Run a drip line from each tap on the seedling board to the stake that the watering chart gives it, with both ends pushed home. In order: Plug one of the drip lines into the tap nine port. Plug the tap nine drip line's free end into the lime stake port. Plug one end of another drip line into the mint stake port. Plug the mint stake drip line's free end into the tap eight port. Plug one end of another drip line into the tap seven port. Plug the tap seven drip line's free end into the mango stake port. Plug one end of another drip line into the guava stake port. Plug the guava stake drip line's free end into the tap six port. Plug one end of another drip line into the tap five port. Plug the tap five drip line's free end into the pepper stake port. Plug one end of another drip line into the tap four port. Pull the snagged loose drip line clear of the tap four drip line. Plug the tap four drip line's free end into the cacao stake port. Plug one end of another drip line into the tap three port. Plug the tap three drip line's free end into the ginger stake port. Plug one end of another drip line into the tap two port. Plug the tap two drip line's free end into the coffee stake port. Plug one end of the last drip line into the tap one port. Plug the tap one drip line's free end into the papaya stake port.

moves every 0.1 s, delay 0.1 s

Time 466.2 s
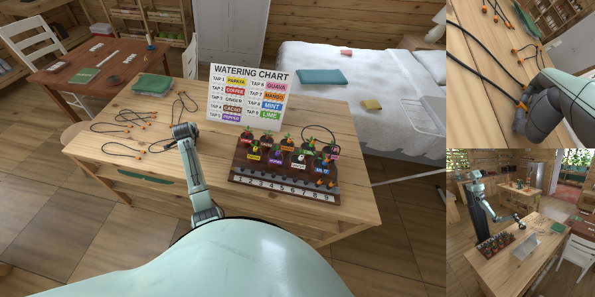C553 R459683400521597509472497596002t522540628i524571630m508552589r487548580e485655289

Rt501504498m500500496
Rt500505498m500500496r500500497
R500500500t501508497i501493498m500500496r500500497
R500498501t501510496i501491496m500500496r500500497
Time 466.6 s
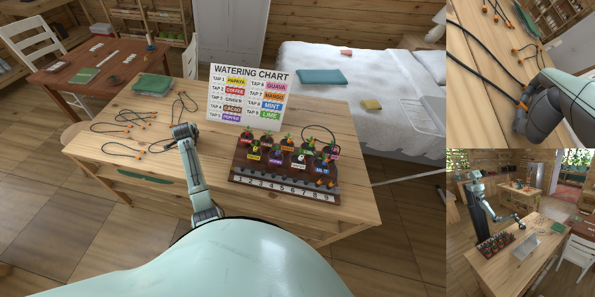C553 R459683400521597509472497596001t522541628i525569629m508552584r487549575e485655289

R500495501t502510496m500500496r500501497
R500492500t501508497i501493497m500500496r500501497
R500490500t501504499i501496499m500500496r500501497
R500489500m500501497r500501497
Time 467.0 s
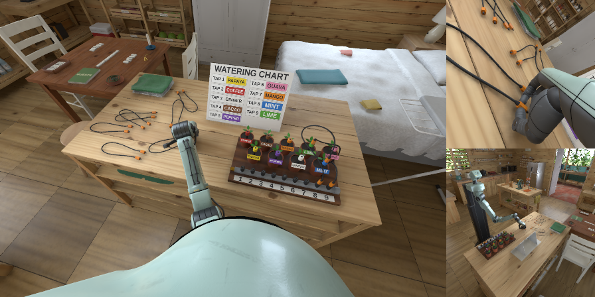C553 R459681400521597509472497596000t522541628i524569630m508552579r487550571e485655289

R500491500t501505498
R500495501m500502499r500501498
hold
R500500500
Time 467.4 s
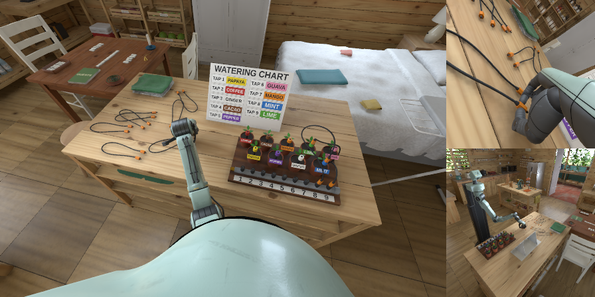C553 R459678400521597509472497596001t522541628i525569631m508554576r487551568e484654290

hold
hold
hold
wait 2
R500495500502502500500
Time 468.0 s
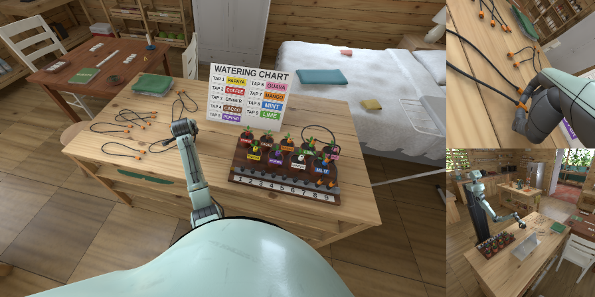C553 R459678400521597509472497596001t522541628i525569631m508554576r487551567e484654290

R499489499503504501500
R498483498504507503500
R498478497506509503500
R498473495507511504500i501495498r500501500
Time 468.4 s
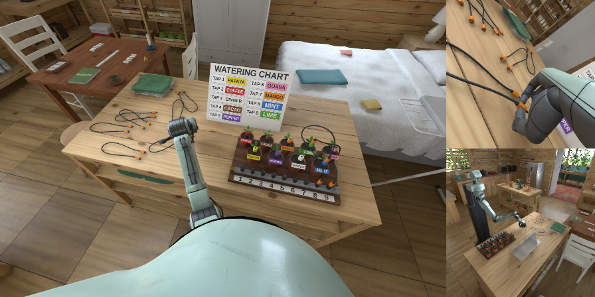C553 R458672400519597513480491598001t522541628i525569631m508554576r487551567e484654290

R498469494508513505500t502507497i501494497
R498467494509514506500t502508496i501493496
R498467494509514506500t502509496i501492496
R498467494509514506500t502510495i501491495
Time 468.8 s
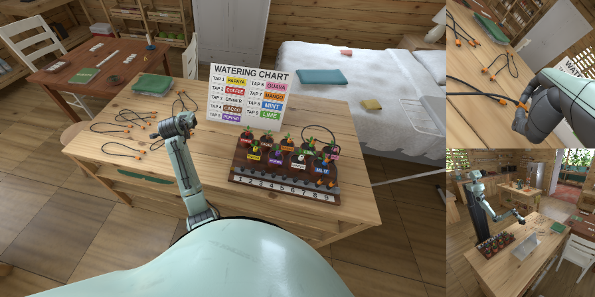C553 R457658398514597522501477597001t522541628i525569630m508554576r487552567e481655287

R498468494509513507500t502511495i502490495
R499468494509513508500i502490495
R499469493509513508500
R499470494509512508500
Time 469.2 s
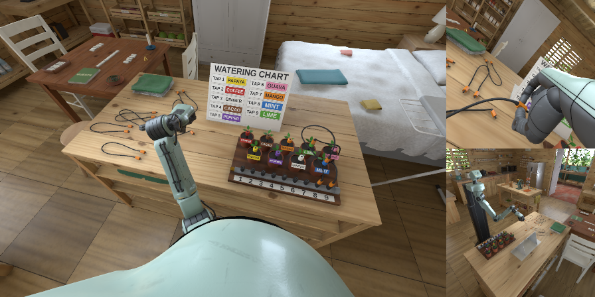C553 R457643395508594534524465591001t522542628i525569630m508554576r487552567e478655287

R499470495509512508500
R499470495509512509500
R498471494510512509500
R500472493510512509500
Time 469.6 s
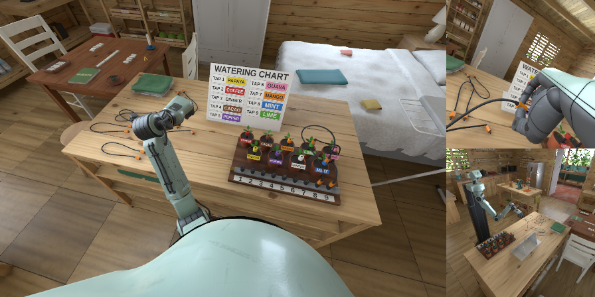C553 R456630393503589546545458578001t522542628i525569630m508554576r487552567e475654287

R501473493509511510500
R503474493509511510500
R504475492509511510500
R506476491509511510500
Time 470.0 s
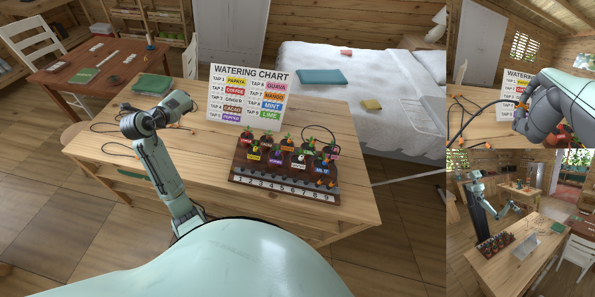C553 R457617390499581559565456562001t522542628i525569630m508554576r487552567e471652288

R507477490509511509500
R508479490510511509500
R510479491510511510500
R510479492509511510500
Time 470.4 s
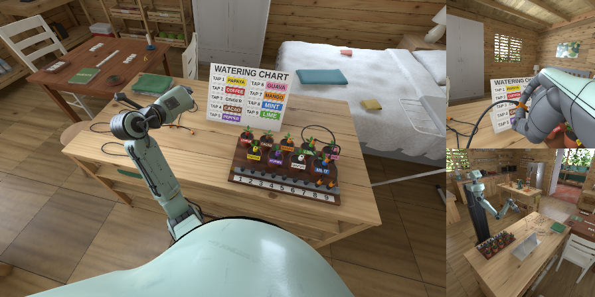C553 R460607386498571570580459543001t522542628i525569630m508554576r487552567e468651288

R509478491510511510500
R510478491510511510500
R511479491510511510500
R511479492510511510500t502509496i501492496m500500499
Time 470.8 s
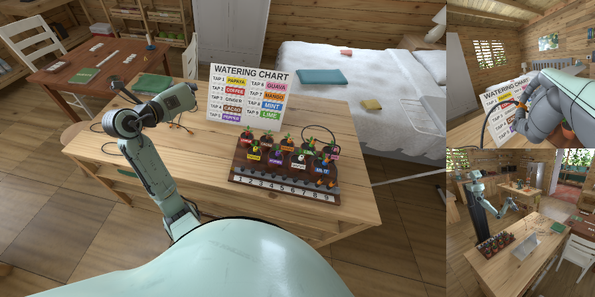C553 R465597382500559581592467523000t522542628i525569630m508554576r487552567e465649289

R510479492510511510500t502510496i501491496
R509479491510511510500t502509496i501492496
R509479491510510509500t502508497i501493497
R509479492510510509500t502507497i501494497
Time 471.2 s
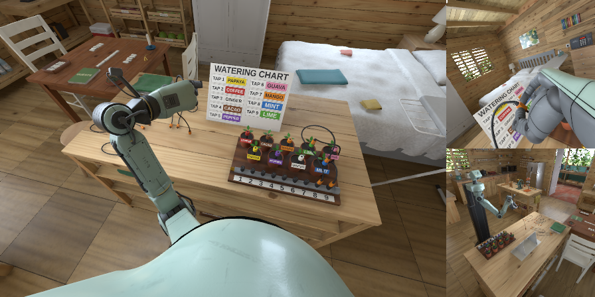C553 R469587378506546588598480504001t522542628i524569630m508554575r487552567e461646292

R508479493510511509500t502506498i501495498
R507482494509510508500t502504498i501496498
R506485495508508507500
R505489496506506505500
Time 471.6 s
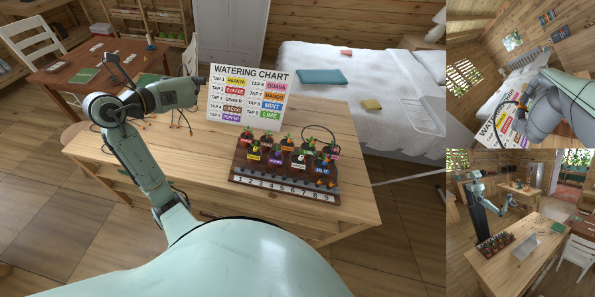C553 R473578375514534593599494487001t523541628i525569630m508554575r487552567e457642295

R504493497504504503500
R502497499
hold
hold
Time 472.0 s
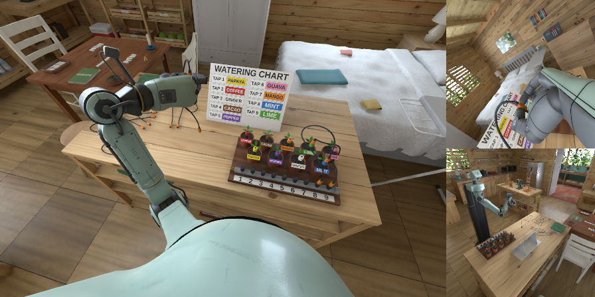C553 R474576374518530594598499482001t523541628i525569630m508554575r487552567e456640297

hold
hold
hold
hold
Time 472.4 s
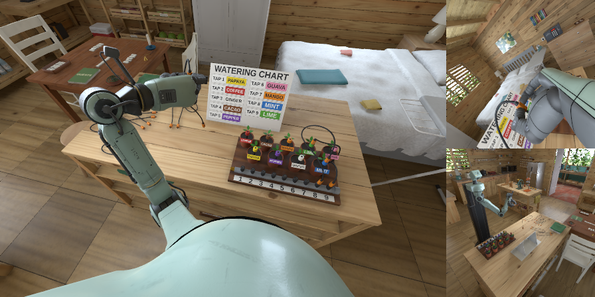C553 R474576374518530594598498482001t523541628i525569630m508554575r487552567e456640297

hold
hold
hold
hold
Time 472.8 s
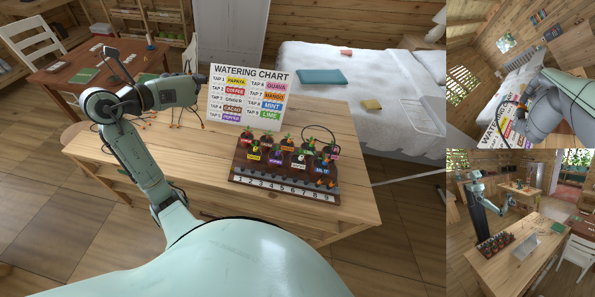C553 R474576374518530594598498482001t523541628i525569630m508554575r487552567e456640297

hold
hold
hold
hold
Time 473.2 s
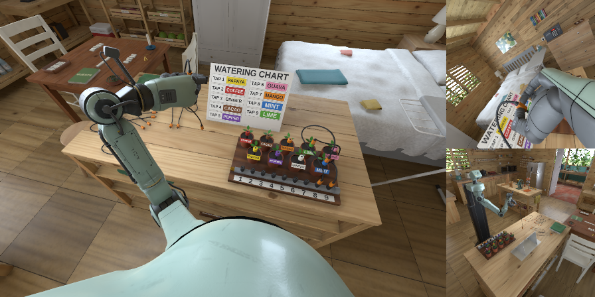C553 R474576374518530594598498482001t523541628i525569630m508554575r487552567e456640297

hold
hold
hold
hold
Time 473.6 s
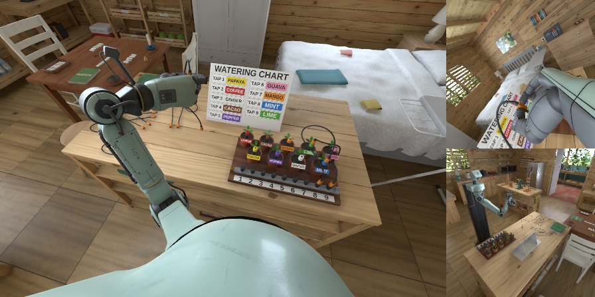C553 R474576374518530594598498482001t523541628i525569630m508554575r487552567e456640297

hold
hold
hold
hold
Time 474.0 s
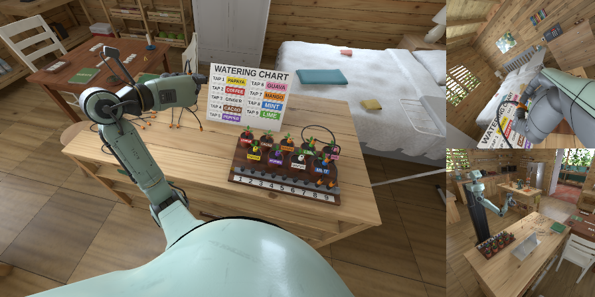C553 R474576374518530594598498482001t523541628i525569630m508554575r487552567e456640297

hold
hold
hold
hold
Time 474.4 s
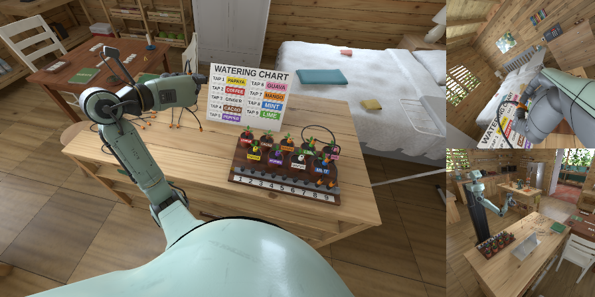C553 R474576374518530594598498482001t523541628i525569630m508554575r487552567e456640297

hold
hold
hold
hold
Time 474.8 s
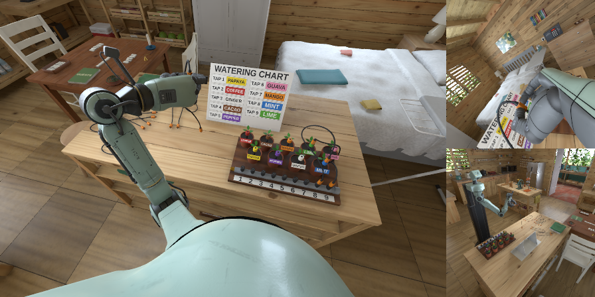C553 R474576374518530594598498482001t523541628i525569630m508554575r487552567e456640297

hold
hold
hold
hold
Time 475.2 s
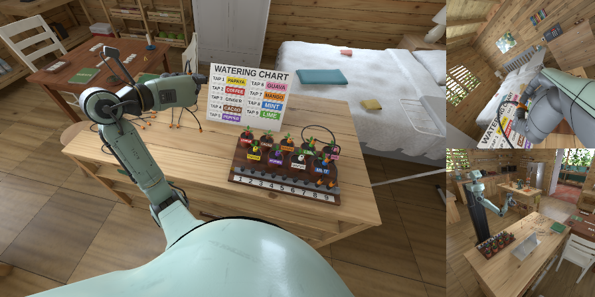C553 R474576374518530594598498482001t523541628i525569630m508554575r487552567e456640297

hold
hold
hold
hold
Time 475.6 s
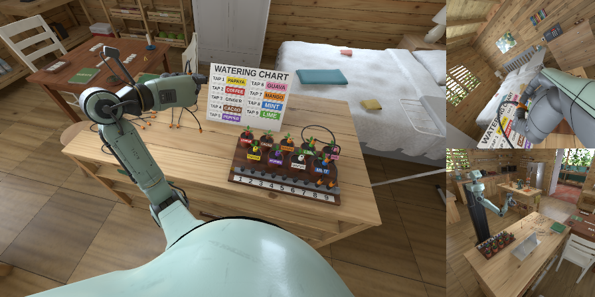C553 R474576374518530594598498482001t523541628i525569630m508554575r487552567e456640297

hold
hold
R503497499500501501500
R507494497500502501500
R511491496501503500500
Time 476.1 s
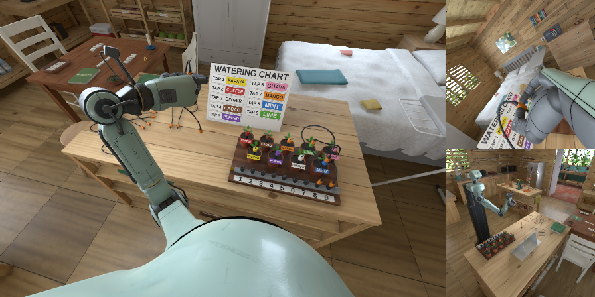C553 R475575374518530594598499481001t523541628i525569630m508554575r487552567e456639297

R515489496501503500500
R519486494501504500500
R522484492501505499500
R525481490502506499500
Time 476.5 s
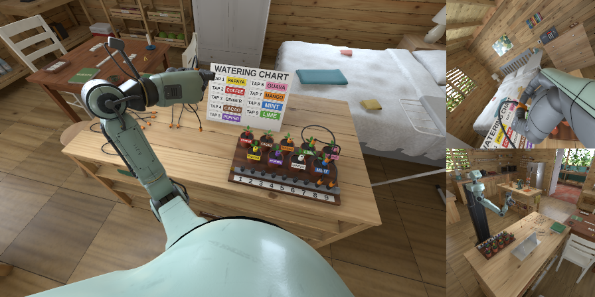C553 R481570372523529593597499477001t523541628i525569630m508554575r487552567e456637300

R527478488502507500500
R529477488501508500500
R529477489501508500500t501506498i501494497
R529478489502507499500t500505499i500495498
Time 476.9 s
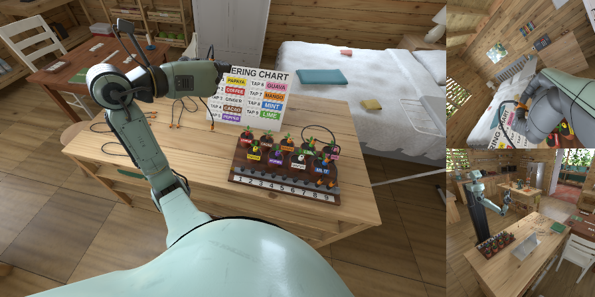C553 R494561367532528591594499467001t523541628i525569630m508554575r487552567e457632307

R530478488502508499500
R529479486502508500500
R529480485502509500500t501505498
R529481484501510499500
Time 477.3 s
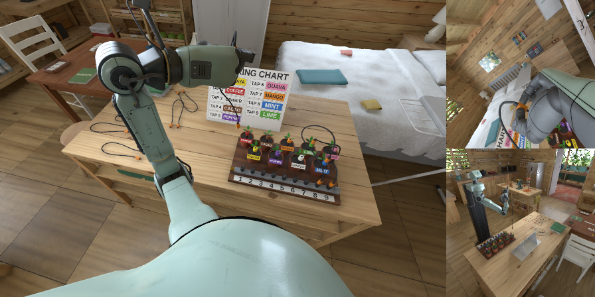C553 R507551361542525587590500457001t522541629i524569631m508554575r487552567e459625314

R529483483501510499500
R529485482501510499500
R529486482501511499500
R529487481501511499500
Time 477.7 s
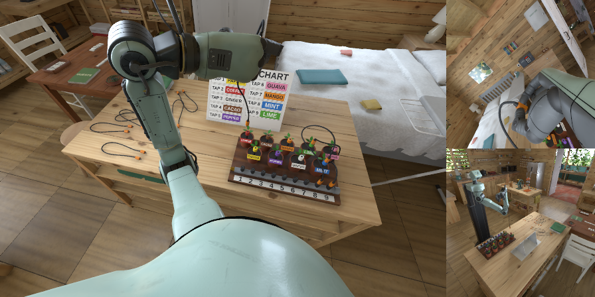C553 R520543353555524580583500444001t522541629i524569631m508554575r487552567e464619321

R529488481501511499500i501495497
R529488480501511499500
R529488480501512499500
R529490479501512500500
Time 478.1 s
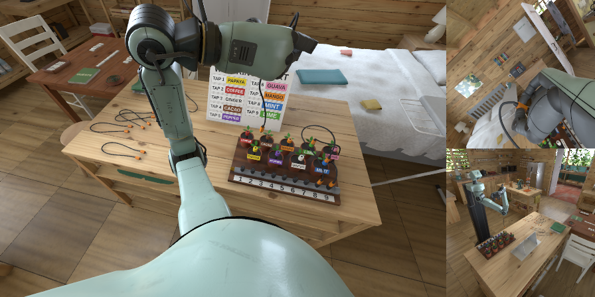C553 R534538344567522571572499431001t522541629i524569630m508554575r487552567e471615327

R529492479501511500500
R530493479501511499500
R532495480500511499500i501496498
R533498481500511500500
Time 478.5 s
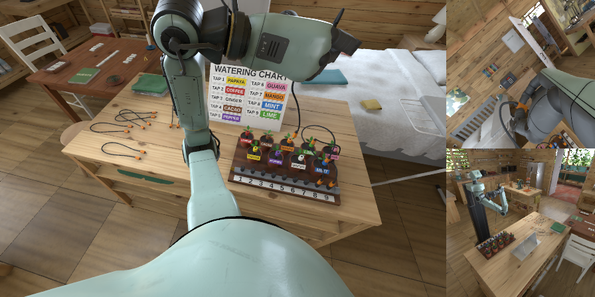C553 R547534334579521558560500420001t522541629i524569630m508554575r487552567e481611332

R533500481500511500500
R533501481500510500500
R533502483500508500500
R535503485500507500500
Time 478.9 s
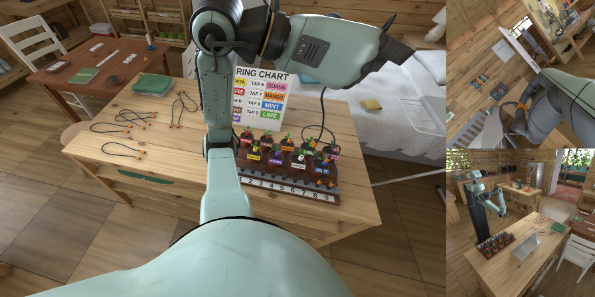C553 R562534325587521545546500411001t522541629i525569630m508554575r487552567e497611334

R537505487500506501500t502506498i501495498
R538508489500504501500
R537510491499503501500t502507497i501494497
R536511493t502508496i501493496
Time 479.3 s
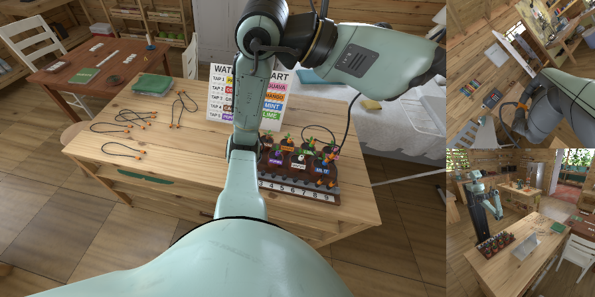C553 R578536318590522537538500408001t523541629i525569630m508554575r487552567e515613332

R536512496500501501500t501509496i501491496
R536513497t501510495i501491495
R536514498499499501500t502511495i502490495
R535516502499498501500
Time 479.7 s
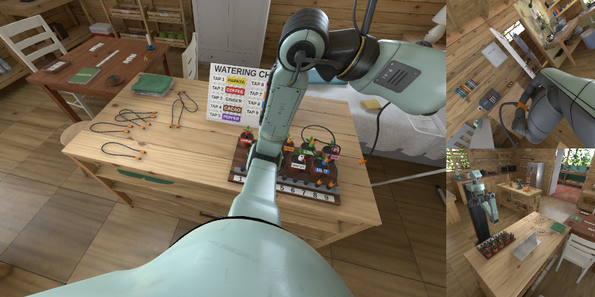C553 R595541316591523535536500407001t523542628i524569630m508554575r487552567e531618325

R534517506500498501500
R533519509500497501500
R531521512499496501500
R529523514499495502500
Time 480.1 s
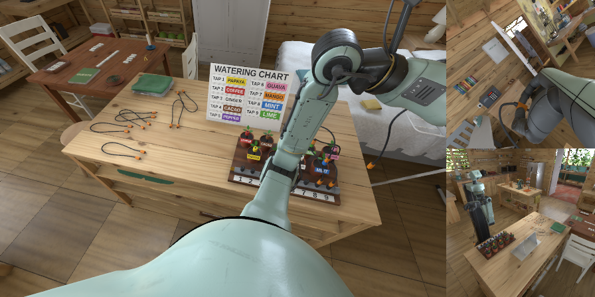C553 R611549318589525537539500408000t523542628i525569630m508554575r487552567e541624316

R527524515500494502500
R524525517500494501500
R521526518499495501500
R518527519499495501500
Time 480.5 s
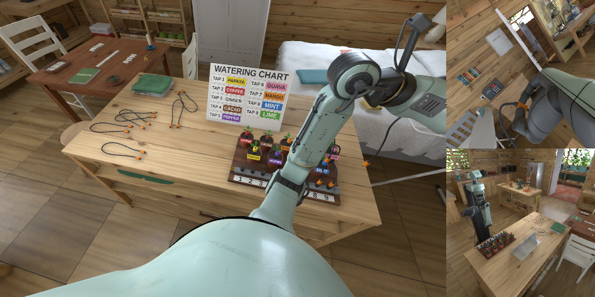C553 R623560324586527544545500411000t523542628i525569630m508554575r487552567e545630308

R515528519500494501500
R512527518500495501500
R509523518499495501500
R507519516499496501500
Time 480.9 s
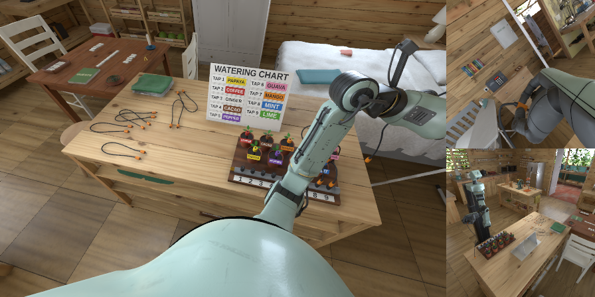C553 R630572332582529549551500414000t523542628i525569630m508554575r487552567e544636301

R505515512500497501500
R504512509t502509496i501491496
R503508506500498500500t501505498i500495498
R501504503t501504498i500496498
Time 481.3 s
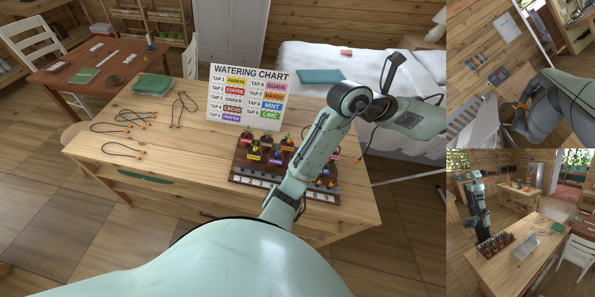C553 R633579338579531552555500417001t523542628i525569630m508554575r487552567e543639299

hold
hold
hold
hold
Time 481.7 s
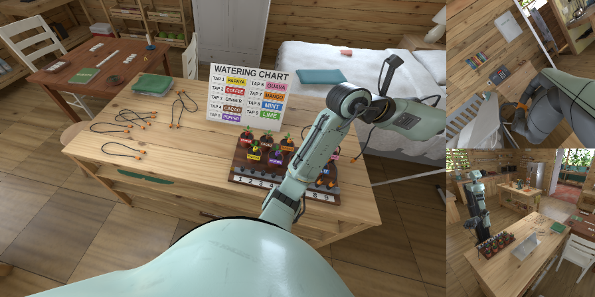C553 R633580339579531553556500417001t523541628i524569630m508554575r487552567e542639298

hold
hold
hold
hold
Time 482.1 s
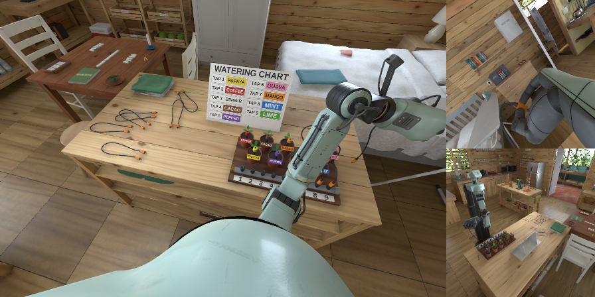C553 R633580339579531553556500417001t523541628i524569630m508554575r487552567e542639298

hold
hold
hold
hold
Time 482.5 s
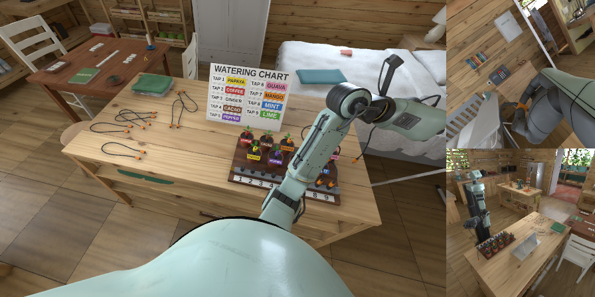C553 R633580339579531553556500417001t523541628i524569630m508554575r487552567e542639298

hold
hold
hold
hold
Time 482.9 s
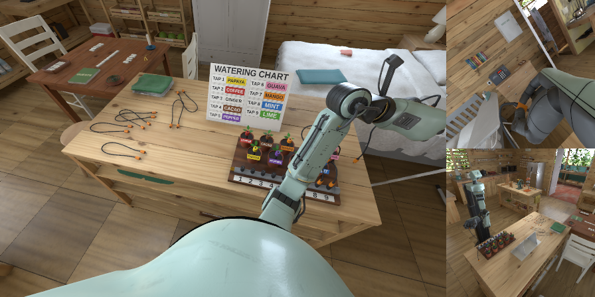C553 R633580339579531553556500417001t523541628i524569630m508554575r487552567e542639298

hold
R500504498
R500510497500501500500
R501515495500502500500
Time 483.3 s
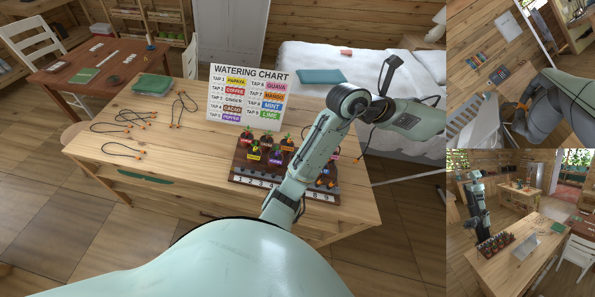C553 R633581339579531553556500417001t523541628i524569630m508554575r487552567e542640298

R501519493500503500500
R502523489500505500500
R501525485500506499500
R500526482500506499500
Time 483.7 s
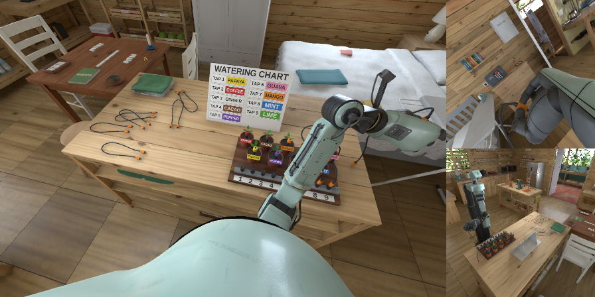C553 R634589335581531550552500415001t523541628i524569630m508554575r487552567e539645294

R499525480501506499500
R498523479501507499500
R498522479500507499500
R497523478500507499500
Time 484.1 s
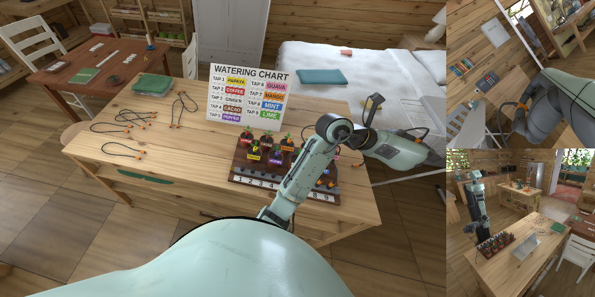C553 R634600326586529542544499410001t523541628i524569630m508554575r487552567e534651286

R496525478501507499500
R494525479501506499500
R493525480500506499500
R491524480500505499500
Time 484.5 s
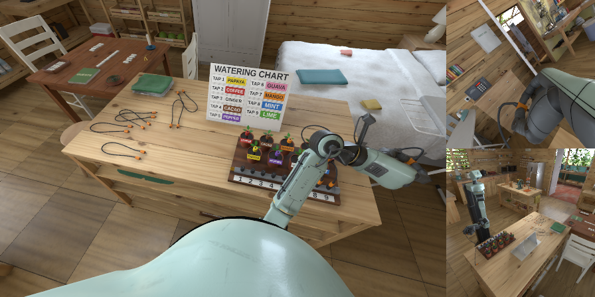C553 R632611316590527534535500406001t523541628i524569630m508554575r487552567e528657277

R489524482500505499500
R487524484501504498500
R484525486501503498500t501506498i501495498
R481525490501501498500t501505498i501496498
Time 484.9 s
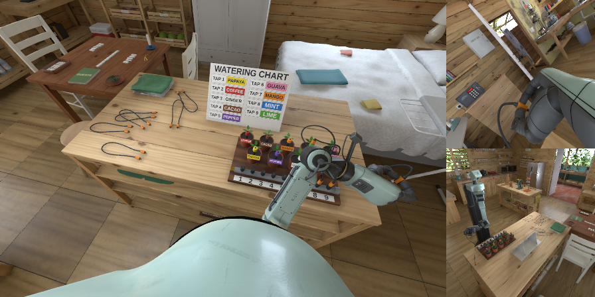C553 R627622308593525527528499404001t523541628i524569630m508554575r487552567e521662269

R478524495500500498500
R477523498500498498500
R477521501501497497500
R476520504501496497500
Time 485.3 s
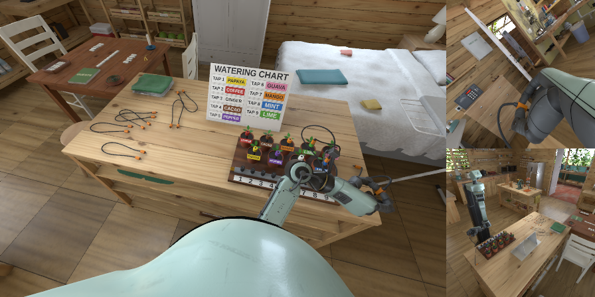C553 R618632305594521528529499404001t523541628i525569630m508554575r487552567e511666258

R476519507501495498500
R477518510501493498500i501495498
R477517512501492498500t501507497i501494497
R477516514501491498500t501506498i500495498
